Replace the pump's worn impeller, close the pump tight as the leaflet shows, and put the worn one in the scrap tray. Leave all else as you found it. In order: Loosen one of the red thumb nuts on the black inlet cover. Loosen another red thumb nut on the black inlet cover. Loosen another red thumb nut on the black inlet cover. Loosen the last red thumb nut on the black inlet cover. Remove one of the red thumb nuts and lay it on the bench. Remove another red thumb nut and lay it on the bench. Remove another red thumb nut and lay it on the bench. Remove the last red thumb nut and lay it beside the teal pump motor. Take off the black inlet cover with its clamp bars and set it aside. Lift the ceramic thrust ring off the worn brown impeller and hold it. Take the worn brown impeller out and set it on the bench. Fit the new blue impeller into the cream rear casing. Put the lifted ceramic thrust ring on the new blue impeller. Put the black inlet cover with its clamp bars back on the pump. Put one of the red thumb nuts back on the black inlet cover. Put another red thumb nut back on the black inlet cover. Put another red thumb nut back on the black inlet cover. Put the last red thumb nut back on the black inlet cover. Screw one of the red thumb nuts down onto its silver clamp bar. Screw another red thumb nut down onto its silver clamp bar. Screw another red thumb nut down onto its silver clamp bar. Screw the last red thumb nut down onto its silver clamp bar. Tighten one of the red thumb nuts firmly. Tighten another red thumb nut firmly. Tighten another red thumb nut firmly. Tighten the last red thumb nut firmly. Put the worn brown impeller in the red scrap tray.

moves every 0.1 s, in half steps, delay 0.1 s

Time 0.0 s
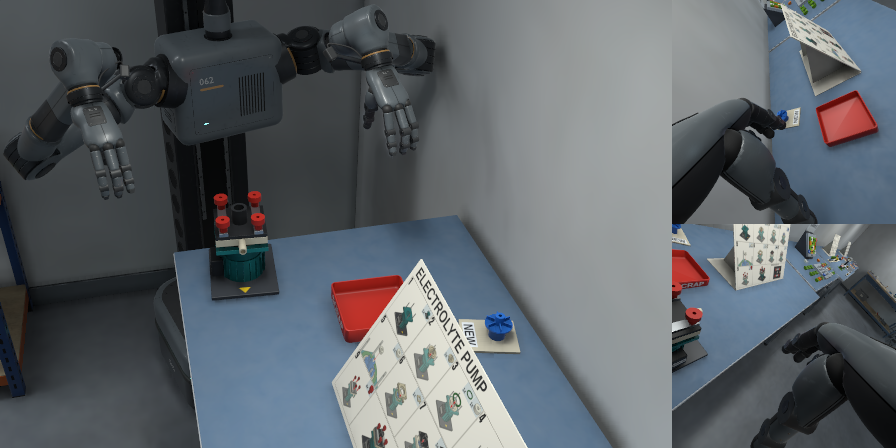C535 R398694565500600499548499412096t517487622i529606624m506607625r482607621e338717618 L526692601500600499452501588096t517513622i529394624m506393625r482393621e551689694

hold
B502500496
B505500485
B510500469
R498502498 L497502496 B516499454
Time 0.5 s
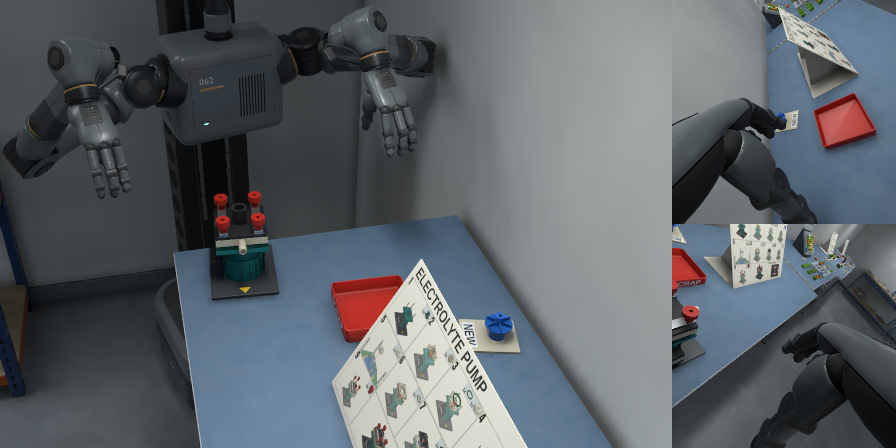C535 R395694565500600499546499411096t517487622i529606623m506607625r482607621e337717618 L524692597500600499454501589096t517513622i529394624m506393625r482393621e552689691

R495502497 L495500495 B521499442
R495502497 B523499435
L497500496 B525498430
R498500502 B526498427
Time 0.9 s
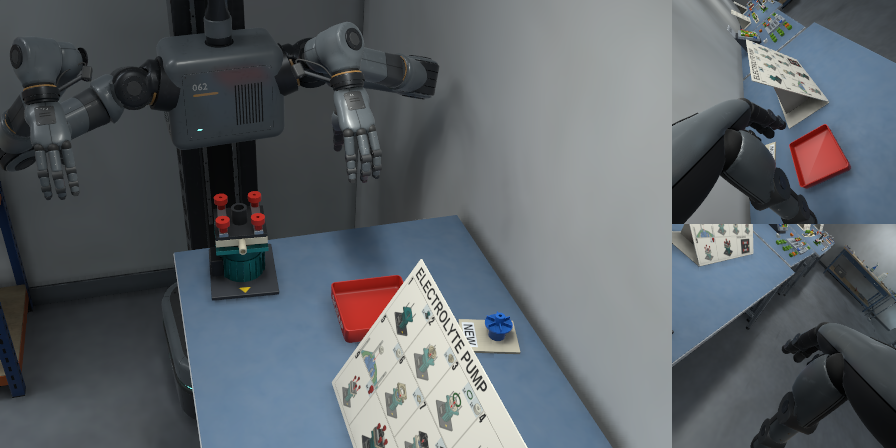C535 R372694564500600499529499404096t517487622i529606623m506607625r482607621e326717627 L505692572500600499471500596096t517513622i529394624m506393625r482393621e549689663

B525498429
B523498436
B521499443
R502498502 L503498504 B518499454
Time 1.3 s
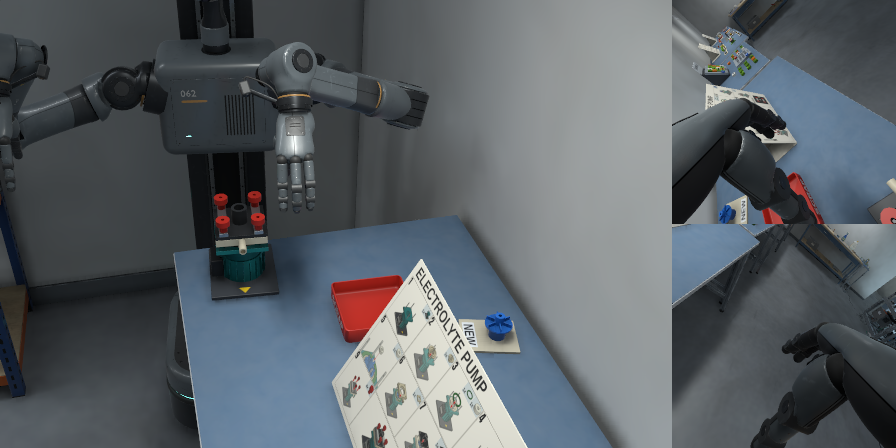C535 R343695569500600499506499400096t517487622i529606623m506607625r482607621e312717643 L474692547500600500493500600096t517513622i529394623m506393625r482393621e537689621

B513499466
B507500480
R502498502 L503498504
R505496503 L505498505
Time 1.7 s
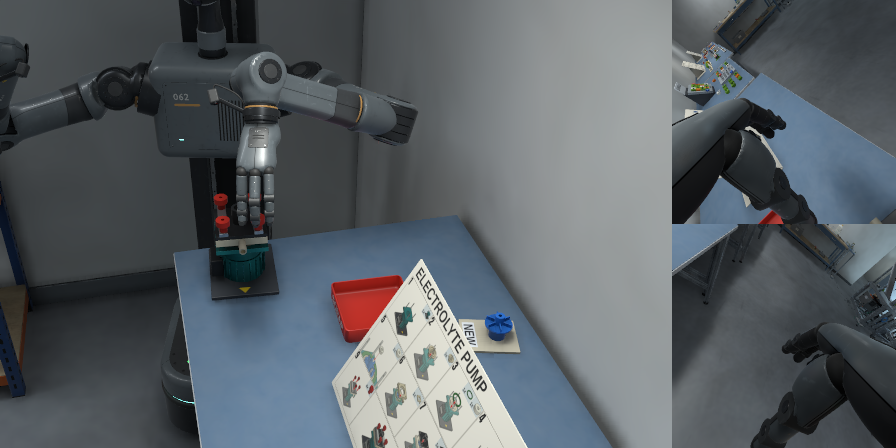C535 R334695572500600499499499400096t517487622i529606623m506607625r482607621e309717648 L464692540500600500500500600096t517513622i529394623m506393625r482393621e532689610

hold
R502500500
hold
hold
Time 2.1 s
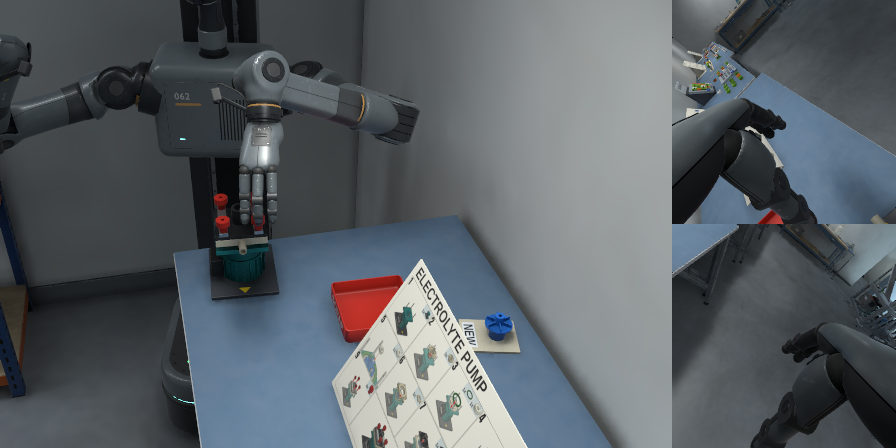C535 R336694572500600499500499400096t517487622i529606623m506607625r482607621e309717647 L466692541500600499500501600096t517513622i529394623m506393625r482393621e532689611

hold
hold
hold
hold
R500498500 L500498500
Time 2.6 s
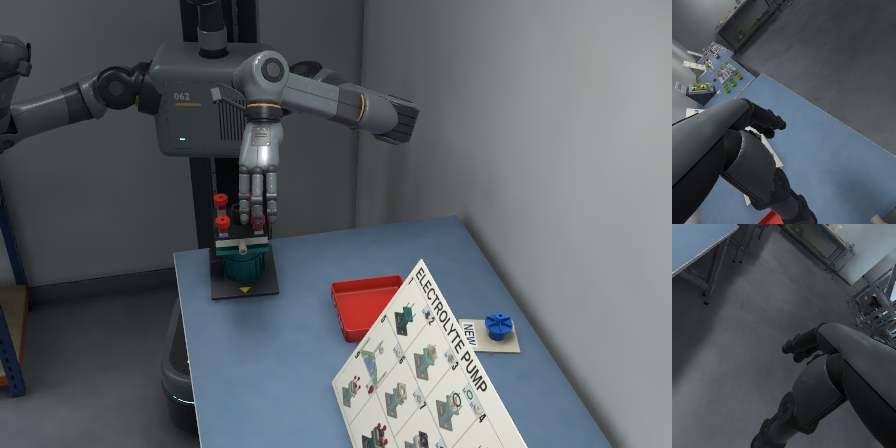C535 R335694572500600499500499400096t517487622i529606623m506607625r482607621e309717647 L465692541500600500500500600096t517513622i529394623m506393625r482393621e532689611

R500490500e500490500 L500490500e500490500
R500476500e500478500 L500476500e500476500
R500464502e500464500 L500464502e500464500
R500454502e500456498 L500454502e498458500
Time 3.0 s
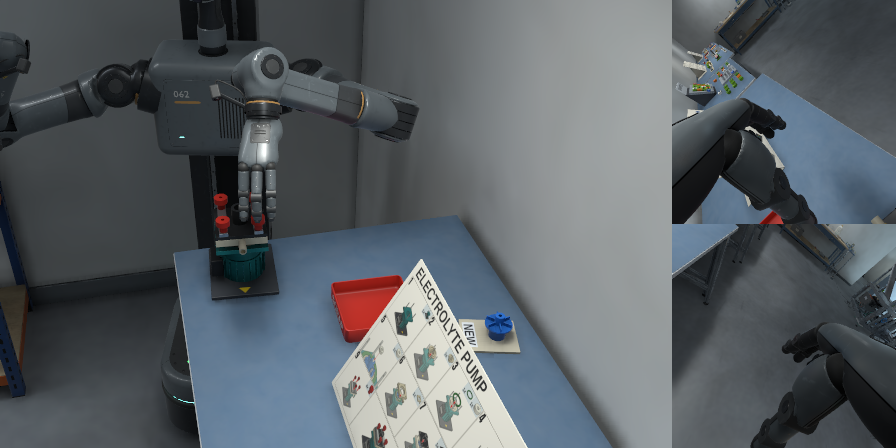C535 R335691572500600499500499400096t517487622i529606623m506607625r482607621e309712647 L465688541500600500500500600096t517513622i529394623m506393625r482393621e532684611

R500450500e499454496 L500452502e498458498
R500456500e500458498 L500458500e498460498
R500460500e500460500 L500462500e500462500
R500462500e500462500 L500460500e500462500
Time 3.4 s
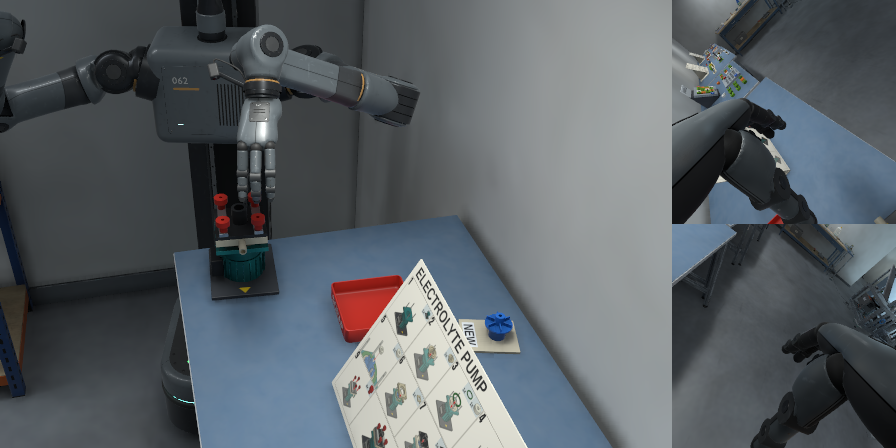C535 R335682572500600499500499400096t517487622i529606623m506607625r482607621e309704647 L465679541500600499500501600096t517513622i529394623m506393625r482393621e532677610

R500462500e500462500 L500462500e500462500
R500462500e500462500 L500462500e500462500
R500464500e500464502 L500464500e502464500
R500458500e500458500 L500458500e500458500
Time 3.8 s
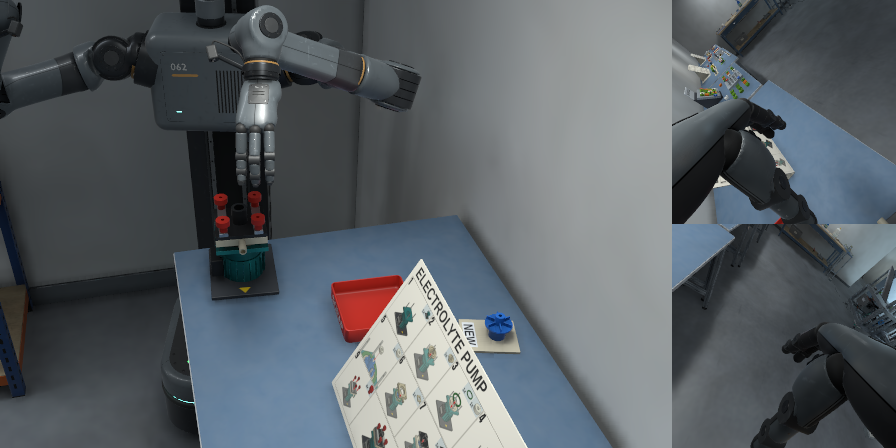C535 R335673572500600499500499400096t517487622i529606623m506607625r482607621e309696647 L465671541500600500500500600096t517513622i529394623m506393625r482393621e532669610

R500458500e500458500 L500460500e500458500
R500458502e500460500 L502460502e500460500
R500462502e500462502 L500462502e500462500
R500464500e500462502 L500462500e502460502
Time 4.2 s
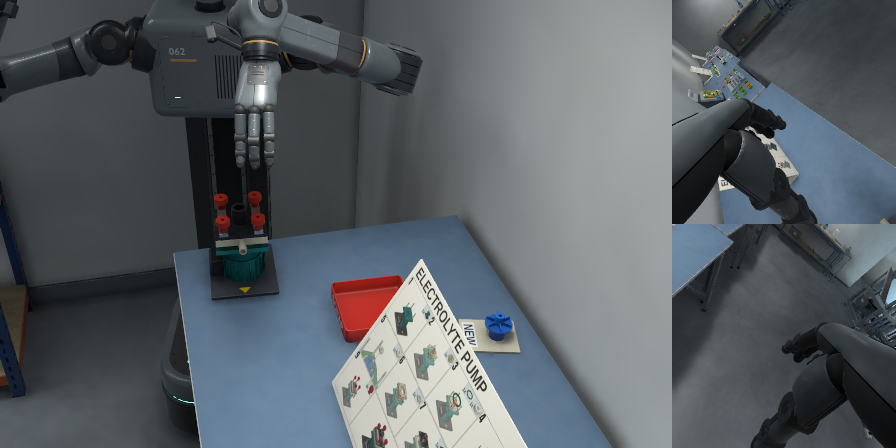C535 R335664572500600499500499400096t517487622i529606623m506607625r482607621e309687647 L465662541500600500500500600096t517513622i529394623m506393625r482393621e532660610

R500470500e501468504 L500470500e502462502
R500480500e501480504 L500480500e502476502
hold
hold
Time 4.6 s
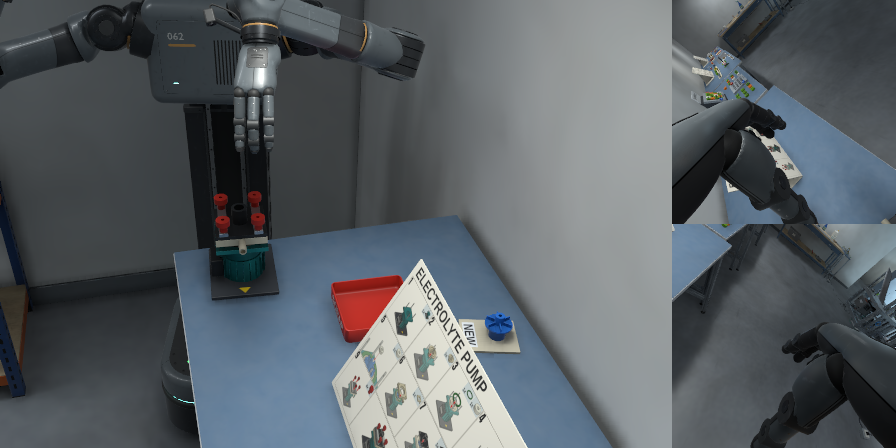C535 R335658572500600499500499400096t517487622i529606623m506607625r482607621e309680647 L465656541500600500500500600096t517513622i529394623m506393625r482393621e532652611

hold
hold
hold
hold
Lr500505501
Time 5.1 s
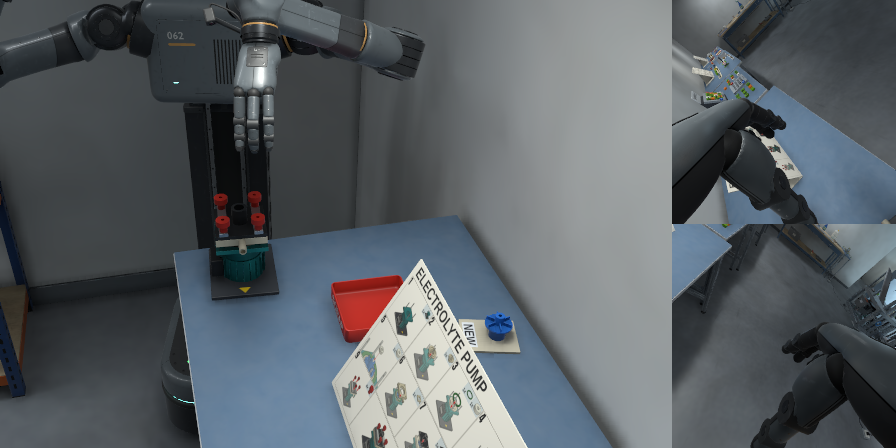C535 R335658572500600499500499400096t517487622i529606623m506607625r482607621e309680647 L465655541500600500500500600096t517513622i529394623m506393625r482393621e532652611

Lr502527499
Lr505559479
Lr504559453
Lr502537449
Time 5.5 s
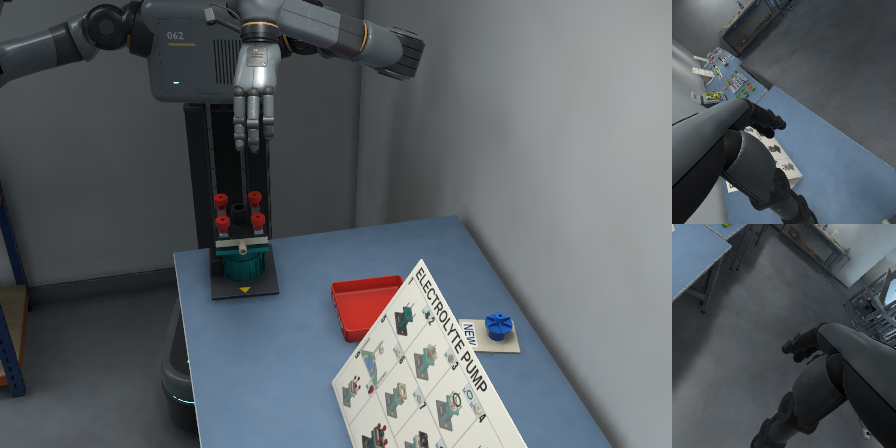C535 R335658572500600499500499400096t517487622i529606623m506607625r482607621e309680647 L465655541500600500500500600096t517513622i529394623m506393625r486438612e532652611

hold
hold
Lr500500496
hold
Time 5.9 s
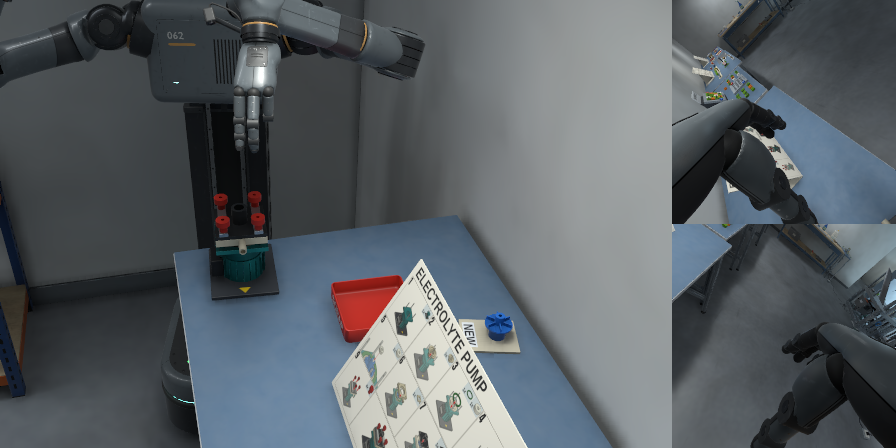C535 R335658572500600499500499400096t517487622i529606623m506607625r482607621e309680647 L465655541500600499500501600096t517513622i529394623m506393625r487460568e532652611

Rr500495501
Rr502473499
Rr505441478
Rr504441453
Rr502464448
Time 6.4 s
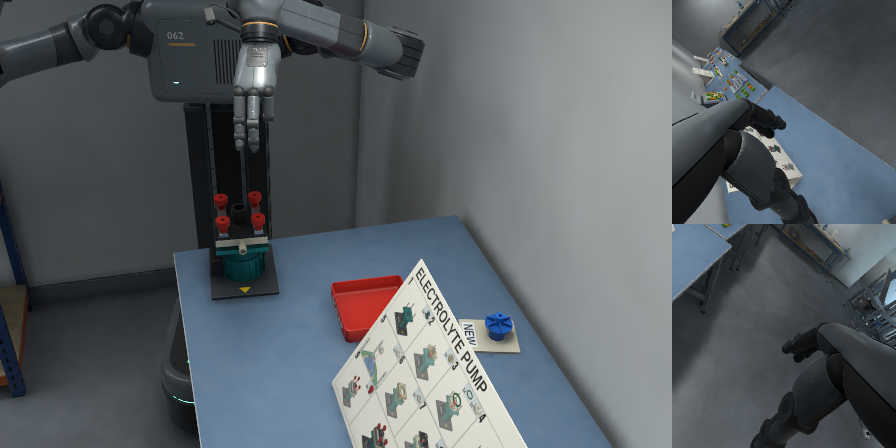C535 R335658572500600499500499400096t517487622i529606623m506607625r486561612e309680647 L465655541500600499500501600096t517513622i529394623m506393625r487460567e532652611

hold
Rr500499490
Rr500500497
R508502501500496500500t500504501i500496501m500496500 L508502499t500496501i500504501m500504500
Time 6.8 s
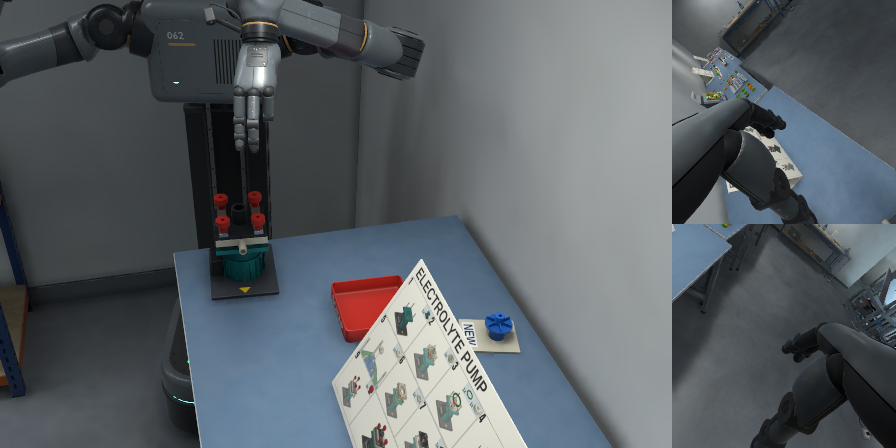C535 R335658572500600499500499400096t517487622i529606623m506607625r487540569e309680647 L465655541500600499500501600096t517513622i529394623m506393625r487460567e532652611

R529508502498488500500t500510502i499491501m500490500e496496511 L527508494500496500500t500490502i499509501m500510500
R555514504498480498500t500511502i499489501m500488500e489486524 L551514488500492500500t500489502i499511501m500512500
R578518507498470498500t500512501i499488500m500488500e489484524 L574520483500488500500t500488501i499512500m500512500
R596524508495462497500t500511500i499488500m500488500e499500506 L590524481500486500500t500489500i499512500m500512500
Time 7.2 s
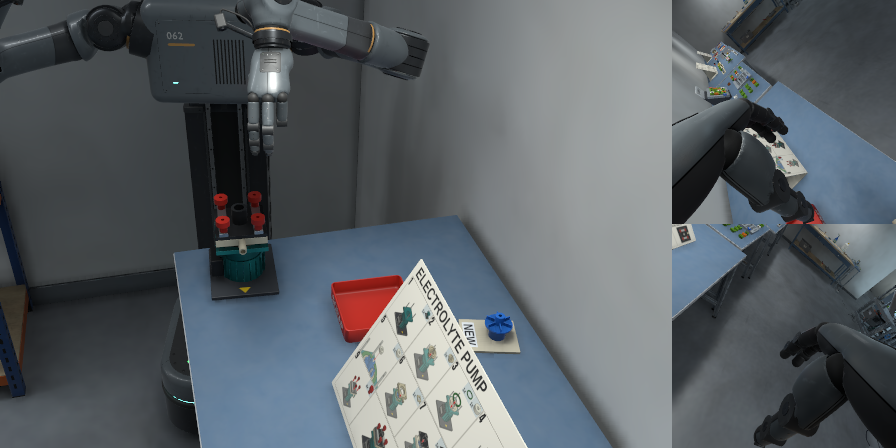C535 R343660572500600498511498401082t517497624i528595625m506596625r487540567e308679650 L473658539500600500496500600083t517503624i528405625m506404625r487460567e535653613

R606530507495458497500t500509500i499489500m500488500 L600528477500486500500t500491500i499511500m500512500
R610534506495456497500t500510500i499488500m500488500 L605530474500484500500t500490500i499512500m500512500
R610534506495454495500t500511500i499488500m500488500 L607530472500484500500t500489500i499512500m500512500
R610534506497454492500t500510500i499488500m500488500 L607530474500484500500t500490500i499511500m500511500
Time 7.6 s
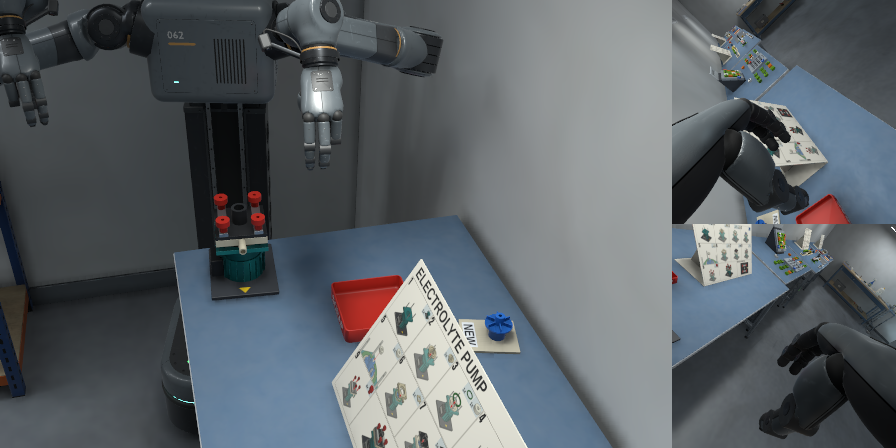C535 R366667574502600495542495409055t517509624i527581625m506582625r487540567e309680648 L495664534499600500485500599056t517491624i527419625m506418625r487460567e543655621

R610536508497454494500t500509500i499488500m500488500 L606528476500484498500t500491500i500505500m500505500
R610538508495454495500t500509500i499488500m500488500e530534453 L603526475500484498500t500500499
R610540506497454492500t500510500i499494500m500495500e539542448 L597526476500484500500t501483497i499510498m500509498r500499498e511498521
R608542504497456492500t500511500i500495500m500495500e541536449 L586526479500486500500t500498500i500501500m500502500r500499500
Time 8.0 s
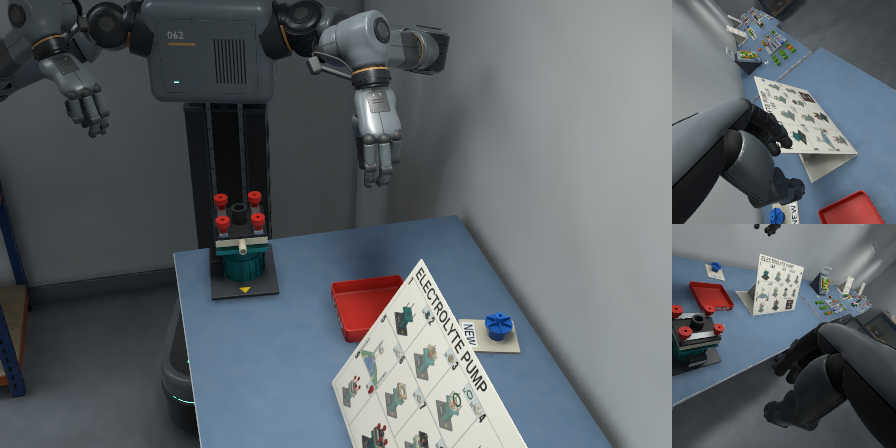C535 R393676575508600495573491432027t517522624i525565625m506566625r487540567e315687637 L521671527500600500471500596037t517481623i526428625m506427624r487460567e548657628

R606546507497456492500t500510497i499493498m500494498r500500499 L566518484500490498500t500489498i500506499m500506498r500500499
R606550507499454494500t500501500i500498500m500499500r500500499 L545512491500494498500t499504501i500496501m500497501r500500501
R602552505499454494500t500503499i500499499m500499499 L522504497
R600556506499454492500t502519494i499492497m500492497r500500498
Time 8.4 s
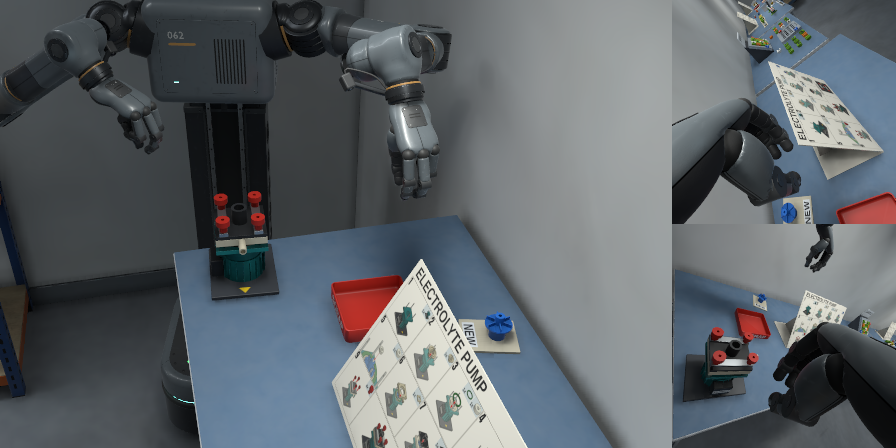C535 R417687576513599498591488460017t517529623i525561624m506564624r487540566e325692626 L531674525500600500467500594031t517476623i526430625m506429624r487460566e549657630

R596564506499456492500t500501500i500502500m500500501r500500501
R588572505499456492500t501510497i500496499m500495499r500500499
R573578503501458494500t499490503i501506502m500505502r500500501
R555574502501464494500m500503501r500500501
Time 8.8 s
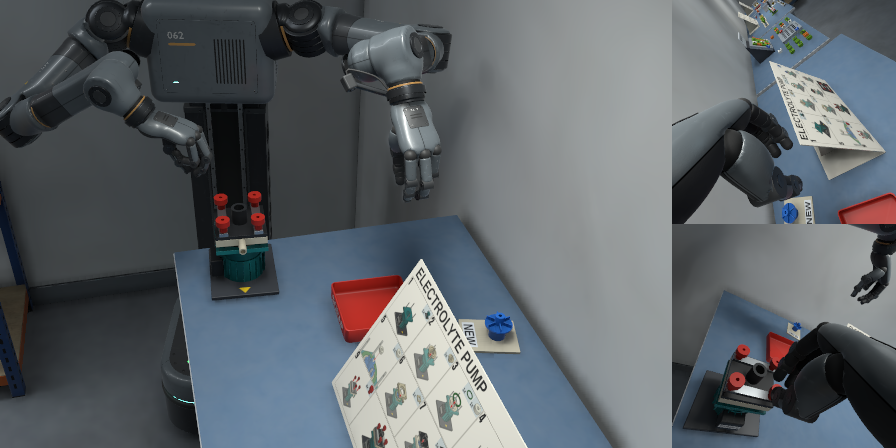C535 R434700577517599503598484488004t518538621i525559623m506559623r487540566e334698620 L531674525500600500467500594033t516478624i526428625m506428625r487459567e549657630

R531566502499472494500
R512548502499480496500
R504524501
hold
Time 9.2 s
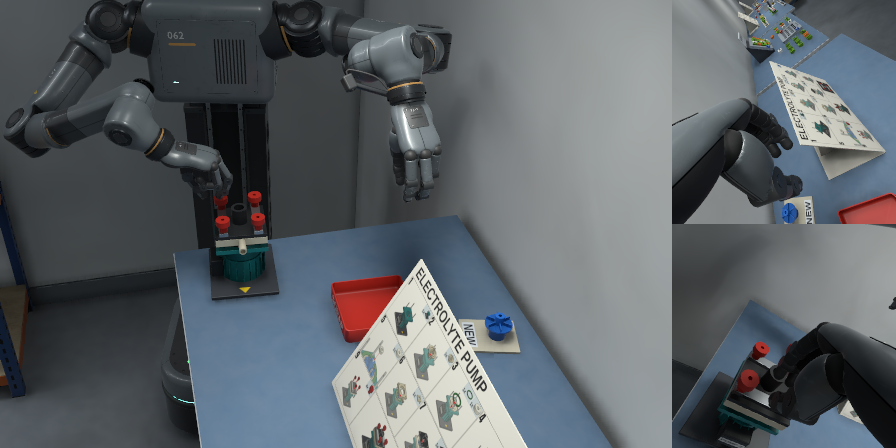C535 R440713578519598507598481507016t517531623i525563624m506563625r487540567e341703619 L531674525500600500467500594033t516478624i526428625m506428625r487459567e549657630

L500500500
hold
Rt512512499m500486495r500497492
Rt521521494m500480489
Rt521519494m500480488r500498494
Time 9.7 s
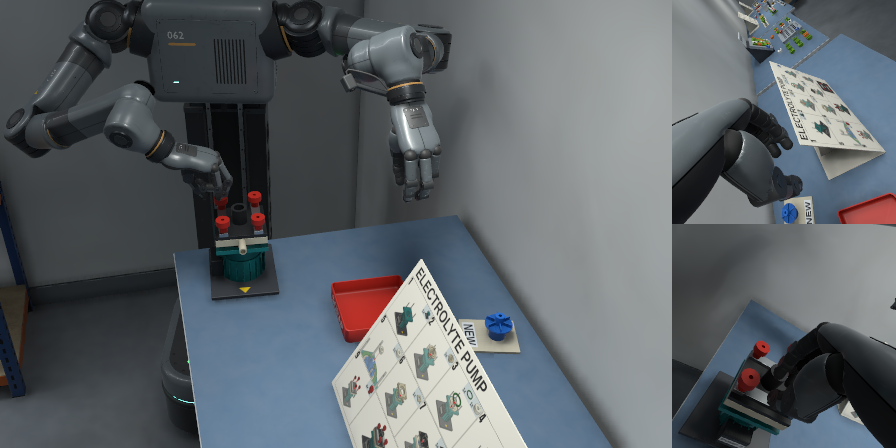C535 R440713577519598507598481507001t528540623i525563624m506551620r487538561e341703619 L531674525500600500467500594033t516478624i526428625m506428625r487459567e549657630

Rt518512493m500482486
Rt517505494m500484484
Rt517502494m500486483
Rt516502494m500492487
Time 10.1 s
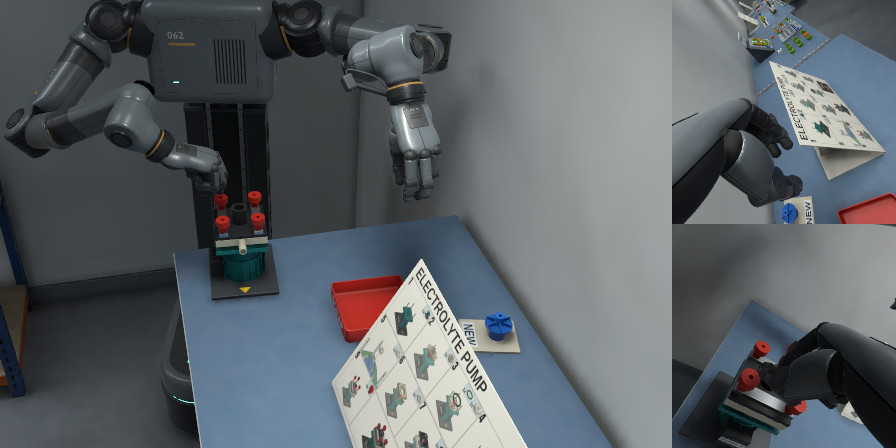C535 R440713577519598506598481507000t548551615i525563624m506532603r487537560e341703619 L531674525500600500467500594033t516478624i526428625m506428625r487459567e549657630

Rt516502493m500497490
Rt515503492m500499492
Rt514503491m500500493
Rt513504490m500501493
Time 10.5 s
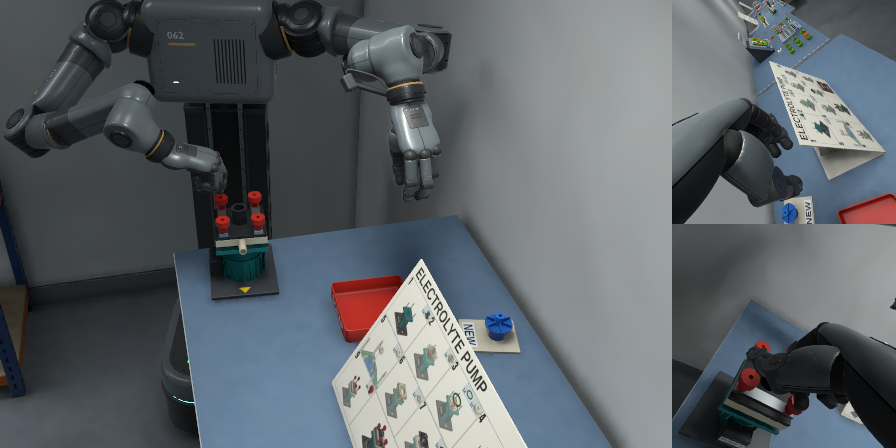C535 R440713577519598506598481507000t568554606i525563624m506527590r487537560e341703619 L531674525500600500467500594033t516478624i526428625m506428625r487459567e549657630

Rt513504489m500502493
Rt512505488m500502493
R500504500t510506487m500502493
R498516500t509506487m500503494
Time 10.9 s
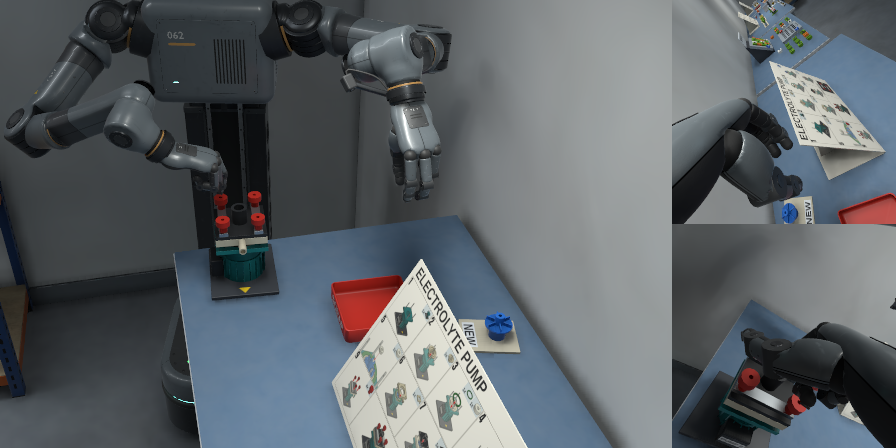C535 R440713577519598506598481507000t584559592i525563624m506529581r487537560e341703619 L531674525500600500467500594033t516478624i526428625m506428625r487459567e549657630

R498526500t508507486m500503494
R498532498t507507485m500504494
R498530498t505507485m500504494
R500524500t503506487m500504495
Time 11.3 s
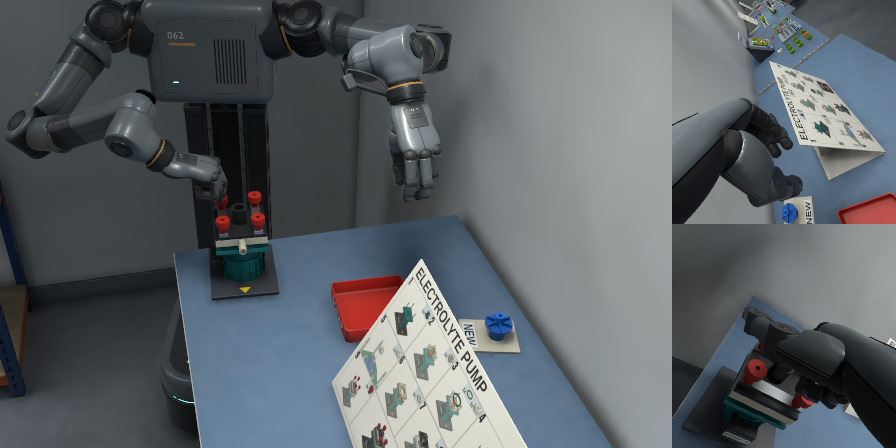C535 R440719577519598507598481507000t595568575i525563624m506533572r487537560e340705621 L531674525500600500467500594033t516478624i526428625m506428625r487459567e549657630

R500516502m500504495
Rm500505495
R500502500
hold
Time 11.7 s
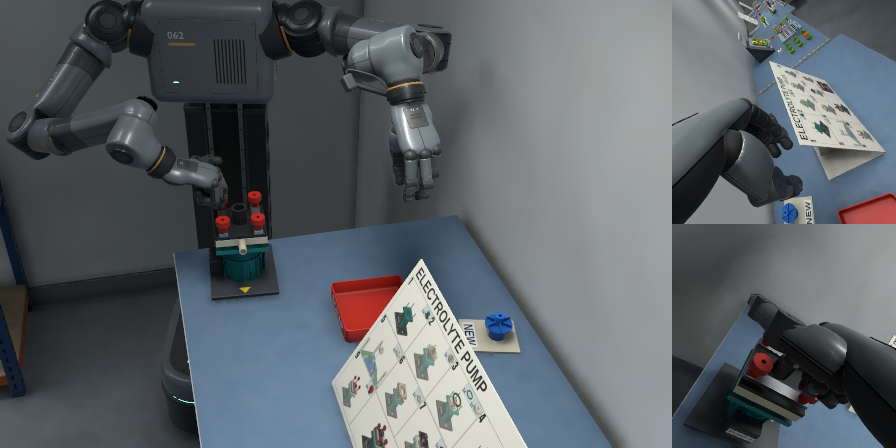C535 R440722577519598507598481507000t597573564i525563624m506539566r487537560e340706622 L531674525500600500467500594033t516478624i526428625m506428625r487459567e549657630

hold
R510500515
R519502530
R517502534
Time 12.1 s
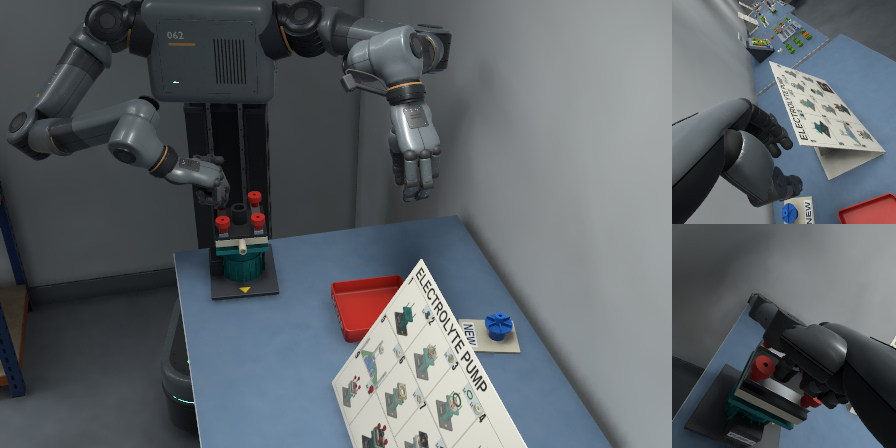C535 R441722579519598506598481507000t597573564i525563624m506540565r487537560e340706622 L531674525500600500467500594033t516478624i526428625m506428625r487459567e549657630

R511500535500498500500
R499500536
R487500532
R475500524
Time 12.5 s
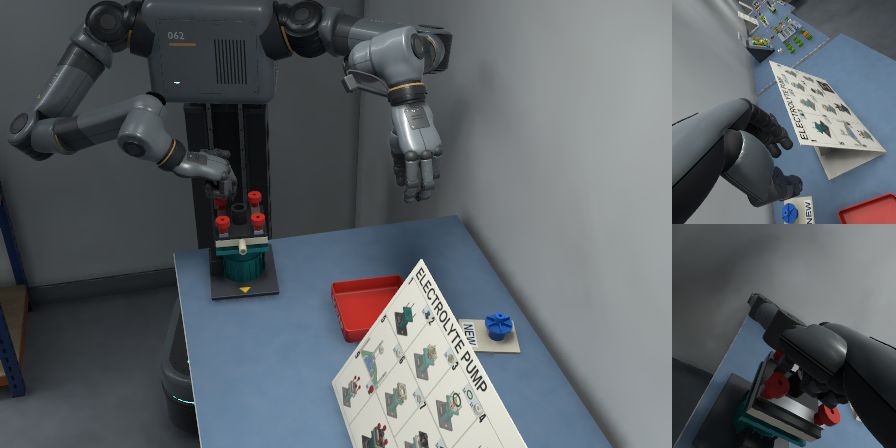C535 R443722586519598506598481507000t597573564i525566625m506540565r487537560e340708624 L532674525500600500467500594033t516478624i526428625m506428625r487459567e549657630

R470500513
R471500498
R474500486
R480500475
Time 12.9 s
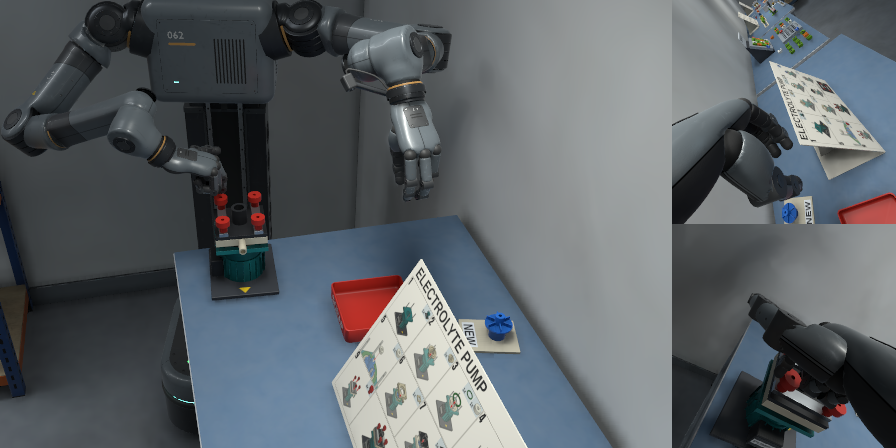C535 R437722588519598506598481508000t597573564i525564625m506540565r487537560e335708628 L531674525500600500467500594033t516478624i526428625m506428625r487459567e549657630

R487500468
R498500458
R507502450
R523504464
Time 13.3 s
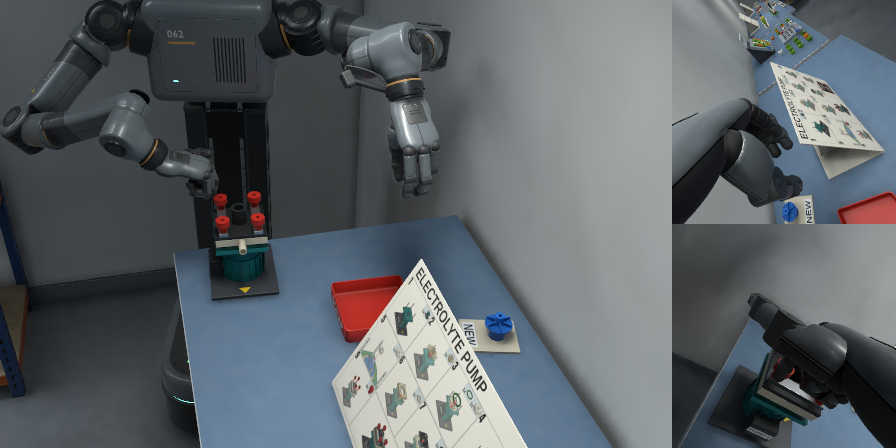C535 R435722583519598506598481508000t597573564i525558623m506540565r487537560e335707627 L531673526500600500467501594034t516478624i526428625m506428625r487459567e549657630

R534502483 L506504497
R535500505
R531498520
R522498527 L499498504500498500500
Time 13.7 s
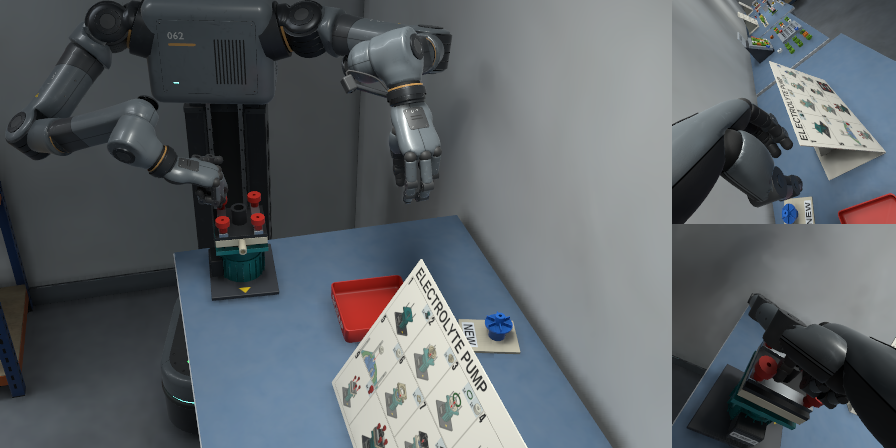C535 R441722579518598506598481507000t597573564i525558623m506540565r487537560e340706623 L531674524500600500467500594034t516478624i526428625m506428625r487459567e549657630

R513500536 L498498502
R500500540
R487498536 L497494505
R477498526
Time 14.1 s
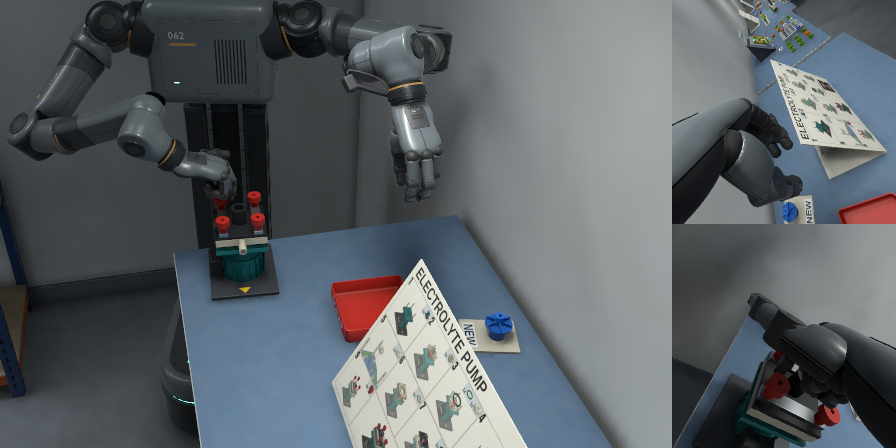C535 R443722586519598506598481507000t597573564i525566625m506540565r487537560e340708624 L532674525500600500466500594034t516478624i526428625m506428625r487459567e549657630

R471500510
R471502496
R474500488
R480500477
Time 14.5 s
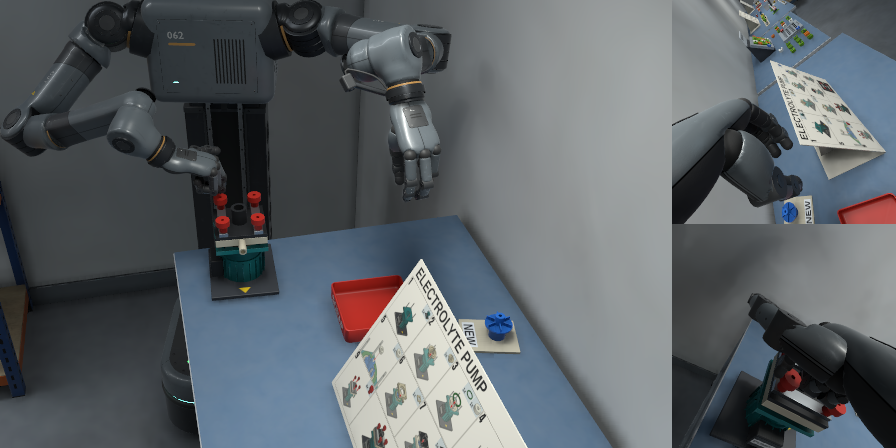C535 R437722588519598506598481508000t597573564i525566625m506540565r487537560e335707628 L531673525500600500466500594034t516478624i526428625m506428625r487459567e549657630

R489500467
R500500460
R512502458
R524504470
